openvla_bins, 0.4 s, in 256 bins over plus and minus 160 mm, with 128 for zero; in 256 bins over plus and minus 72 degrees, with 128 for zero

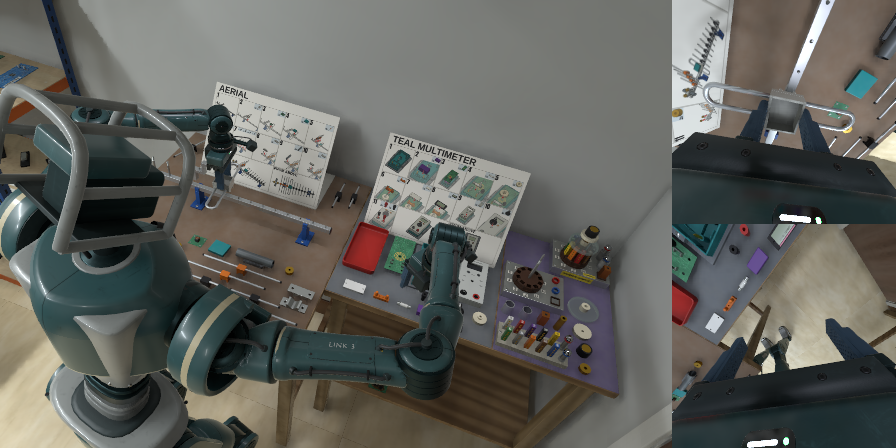R 199 177 1091, -11 70 71, 58 62 -52, 110. L -331 -130 1391, -11 70 71, -21 68 -70, 43. Base. Camera 1056, 11 -70 -71

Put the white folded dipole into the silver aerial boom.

128 128 128 128 128 128 255 125 134 132 127 136 135 74 128 128 128
